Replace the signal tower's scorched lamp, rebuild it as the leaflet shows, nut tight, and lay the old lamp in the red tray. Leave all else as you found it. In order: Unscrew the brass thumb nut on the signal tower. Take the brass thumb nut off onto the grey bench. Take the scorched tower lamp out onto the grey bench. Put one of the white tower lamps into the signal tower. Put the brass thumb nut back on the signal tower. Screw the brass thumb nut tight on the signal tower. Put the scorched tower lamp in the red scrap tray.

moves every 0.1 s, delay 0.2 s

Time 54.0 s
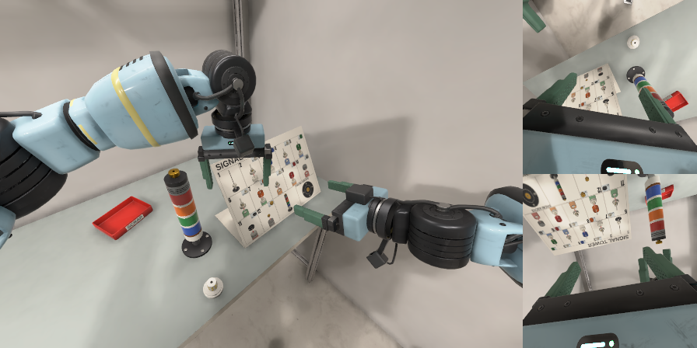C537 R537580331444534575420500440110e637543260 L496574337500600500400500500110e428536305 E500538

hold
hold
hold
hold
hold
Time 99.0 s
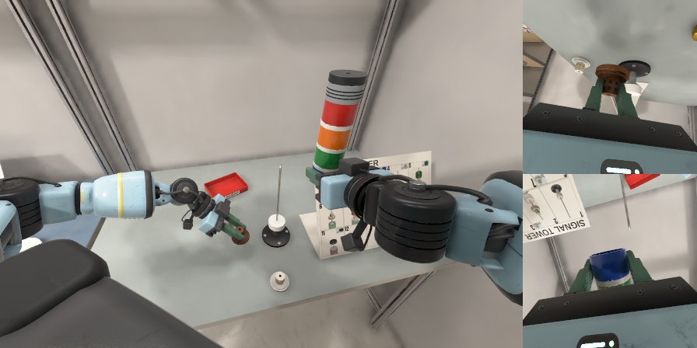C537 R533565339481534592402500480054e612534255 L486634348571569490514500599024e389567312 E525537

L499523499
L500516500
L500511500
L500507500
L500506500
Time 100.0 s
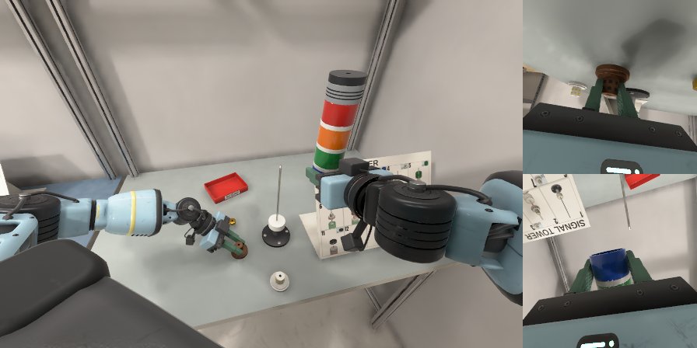C537 R533565339481534592402500480054e612534255 L485650348571569490515500599031e392575312 E525537

hold
hold
L497495500
L494489501
L489481501
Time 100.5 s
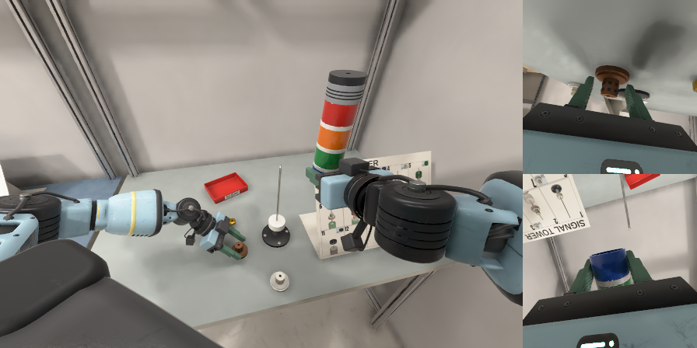C537 R533565339481534592402500480054e612534255 L485650347571569490515500599055e392575312 E525537

L487476500
L495477494
L507482486
L521489476
L532494468
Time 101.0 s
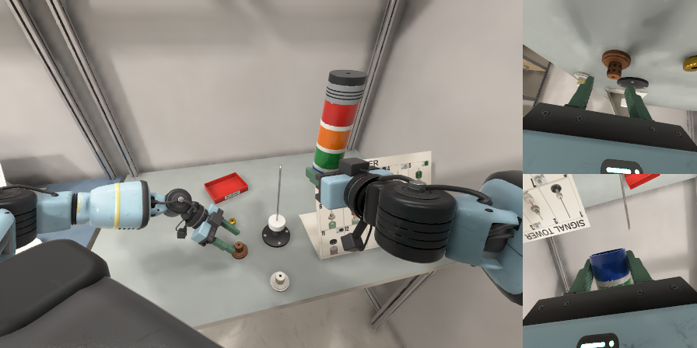C537 R533565339481534592402500480054e612534255 L481640346571569490514500599055e387569310 E525537

L538495464
L539495464
L534496469e517501513
L526497475e515501511
L516497484499500500500e510501506
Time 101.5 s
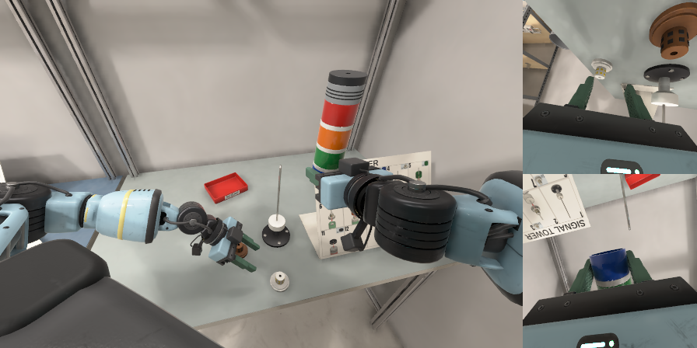C537 R533565339481535592402500480054e612534255 L498637329571570490515499599055e390569313 E525537

L508499492
hold
L500501499
hold
hold
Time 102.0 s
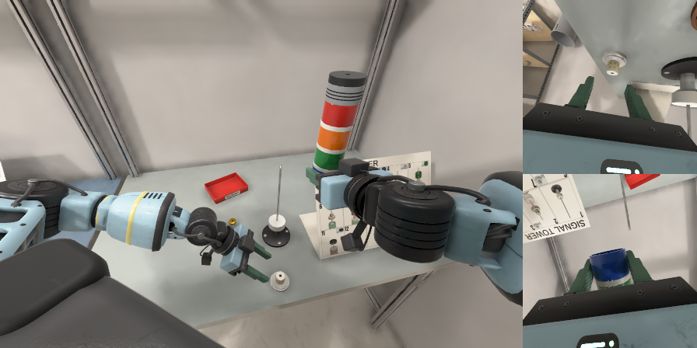C537 R533566340481535592402500480054e612534255 L505636324571570489514500599055e395570316 E525537

L502502500
L504504500
L507508499
L509512499
L512516498
L514517498
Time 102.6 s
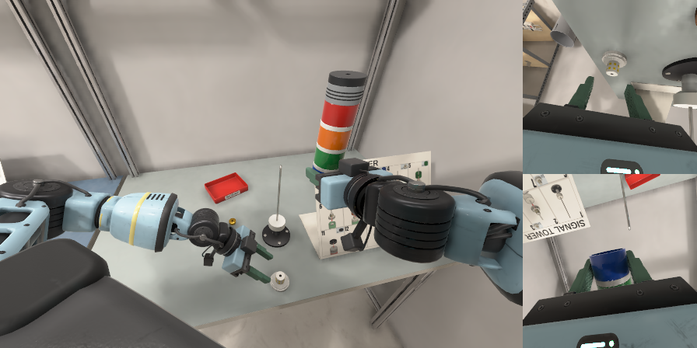C537 R533566340481534592402500480054e612534255 L506638323571570489515500599055e397571317 E525537

L514517498
L513517499
L511514499
L509510499
L505506500
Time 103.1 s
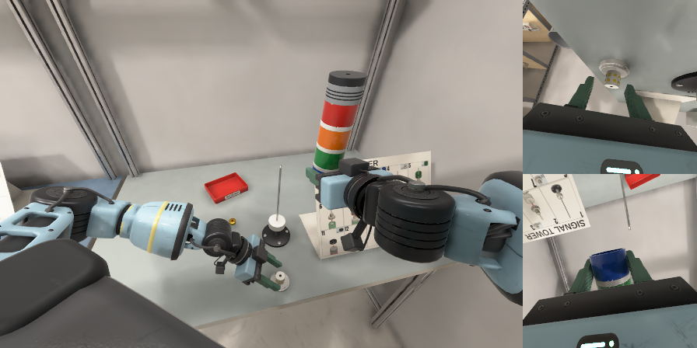C537 R533566340481535592402500480054e612534255 L513647323571570489515500599055e405578319 E525537

L502503500
hold
L500500500
hold
L500500500500500500460
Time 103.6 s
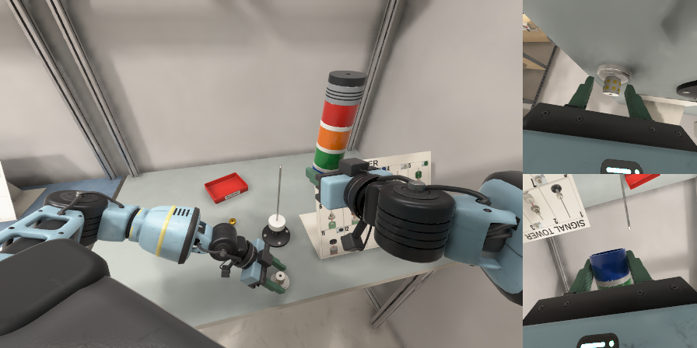C537 R533566340481534592402500480054e612534255 L516650322571570489514500599055e407580319 E525537

L500500500500500500460
L500500500500500500460
L500500500500500500465
hold
hold
hold
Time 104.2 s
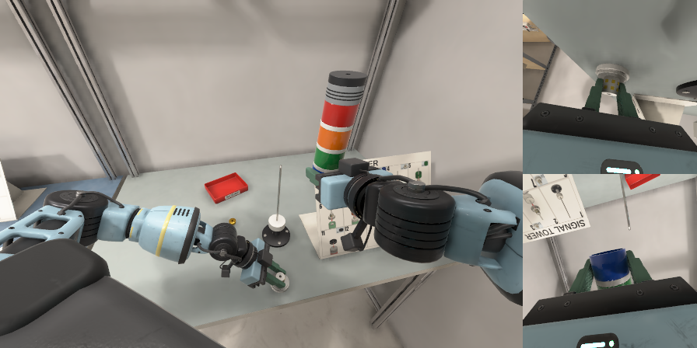C537 R533566340481534592402500480054e612534255 L516650322571570489514500599025e407580319 E525537

hold
L500494500
L500488500e498492503
L500478501e495487503
L499470501e493485502
L499465505e491483502
L497465508500499500500e491483502
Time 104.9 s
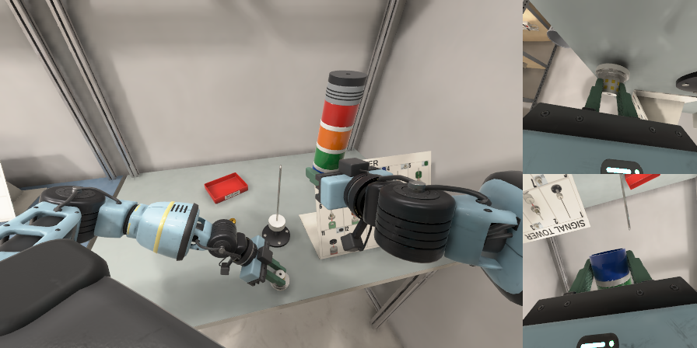C537 R533566340481535592402500480054e612534255 L516645322571570490514500599024e406577320 E525537

L496461512e490482501
L496456515500499500500e490480501
L495454517500498500500e491479500
L495453517500498500500e492480500
L495452518500498500500e493480500
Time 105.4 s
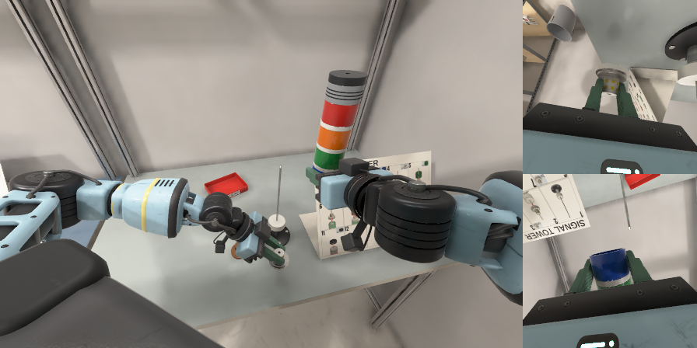C537 R533565339481534592402500480054e612534255 L514624328571570491513500599024e401567321 E525537

L495454517500498500500e494482500
L495452518500498499500e497481500
L495453517500498500500e497483500
L495453517500498500500e498484500
L495454518500498500500
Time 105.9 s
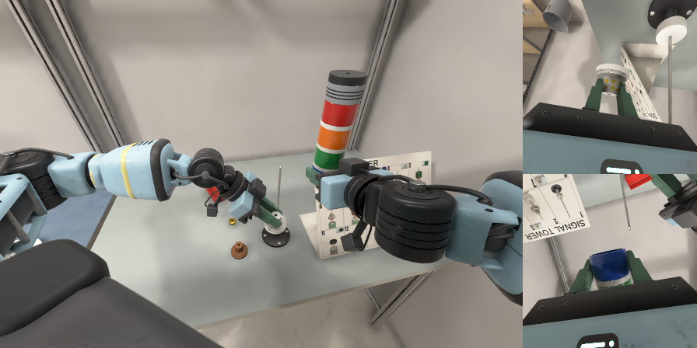C537 R533565339481534592402500480054e612534255 L511598337572569494508500600024e397556320 E525537

L498457521500498500500
L502464524500497500500
L508473529500496500500
L512480535500496500500
L513487534500496500500
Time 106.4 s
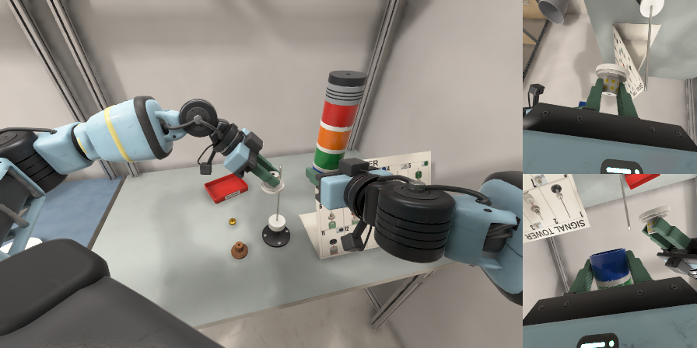C537 R533566340481534592402500480054e612534255 L510575348572569497504500600024e399549322 E525537

L512491529500496500500
L508495519501497500500
L504497510
hold
hold
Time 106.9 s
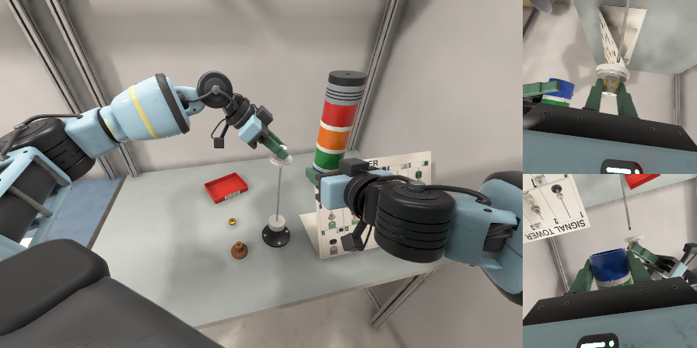C537 R533566340481535592402500480054e612534255 L516568363572570501498500600024e410547327 E525537

hold
L500502500
L499503500
L499506500
L499508500
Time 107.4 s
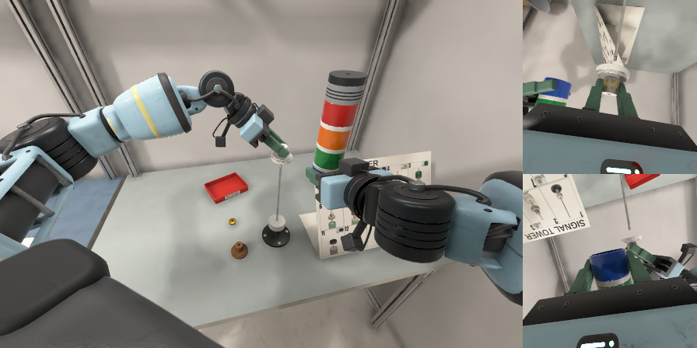C537 R533566340481534592402500480054e612534255 L516569364572569502498500600024e410547327 E525537

L500509499
L500507499
L500508500
L499510500
L500515500
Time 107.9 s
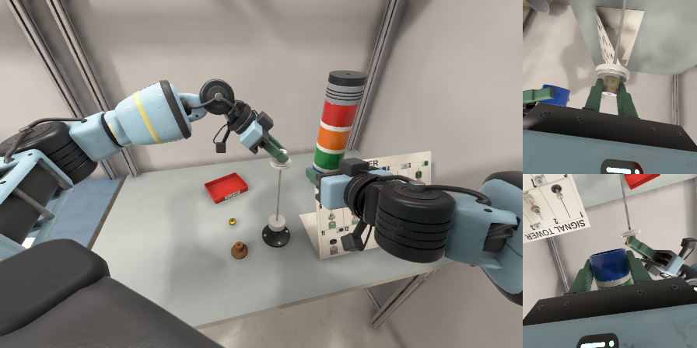C537 R533566340481534592402500480054e612534255 L516572364572569502498500600024e410548327 E525537

L500520500
L500527500
L500533500e498510499
L500536500
L500536500
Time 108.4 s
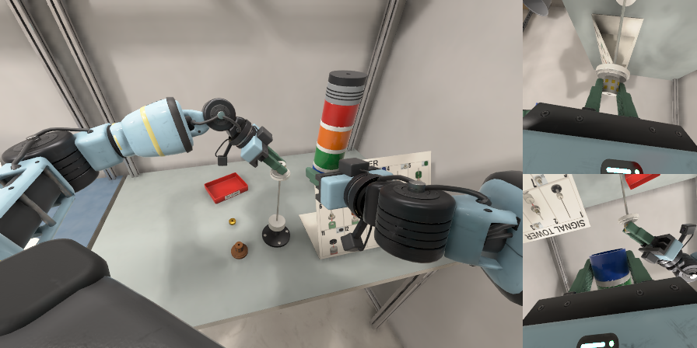C537 R533566340481534592402500480054e612534255 L516583364572570502498500600024e409552327 E525537

L500536500
L500537499500499500500
L500537499
L500537500
L501537500
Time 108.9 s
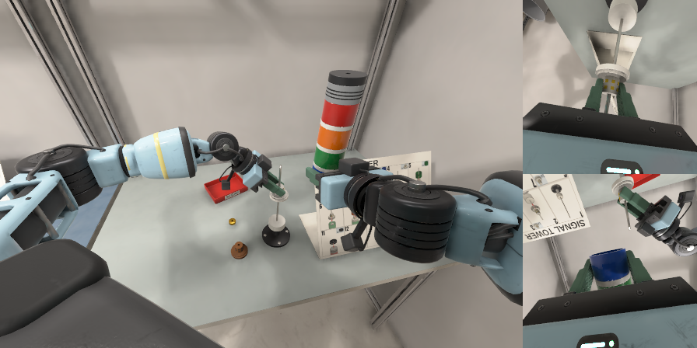C537 R533565339481534592402500480054e612534255 L516603364572570502497500600024e409560326 E525537

L501536500
L501533500
L501529500
L501523499
L500517500
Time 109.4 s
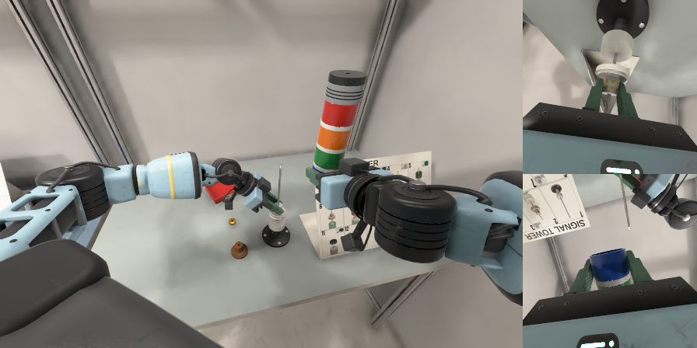C537 R533565339481534592402500480054e612534255 L516622364572570502497500600024e411568325 E525537

L500511500
L501507500
hold
L501502500500500500540
L501501500500500500540
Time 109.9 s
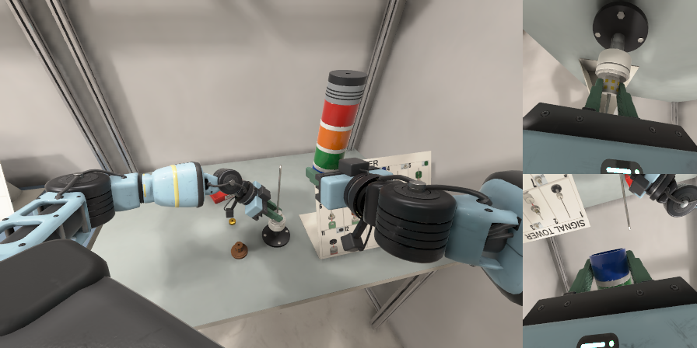C537 R533565339481534592402500480054e612534255 L516630364572570502497500600024e413572324 E525537

L500501499500500500540
L499500500500500500537
L499500500
hold
hold
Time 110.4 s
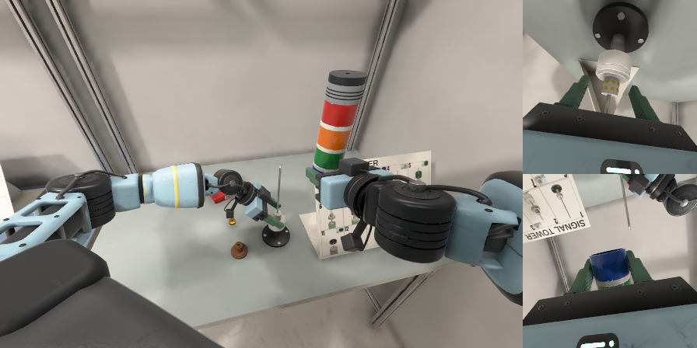C537 R533565339481534592402500480054e612534255 L516630364572569502497500600079e413573324 E525537

hold
L496498500
L490496500
R498500502 L482493499
R495500506 L474490499
R491502511 L469485499500500498500
R488503516 L467480499500500496500
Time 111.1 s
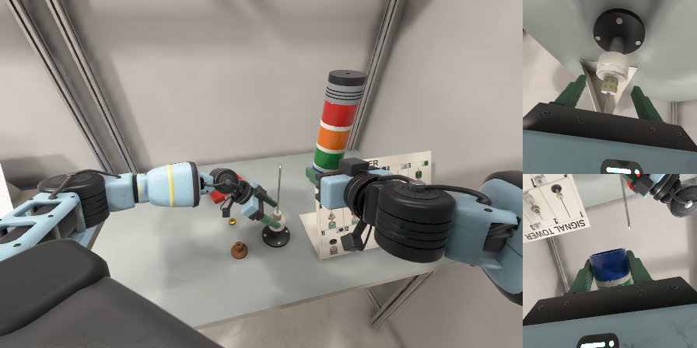C537 R533566340481534592402500480054e611534255 L512628364572570502497500600080e409571323 E525537

R484504521e481503516 L467475499500500494500
R481505525e476502518 L467469499500500491500
R479506527e474505519 L466466499500500489500
R478506528e473507519 L465463499500501489500
R479506527e473507517 L465463499500501489500
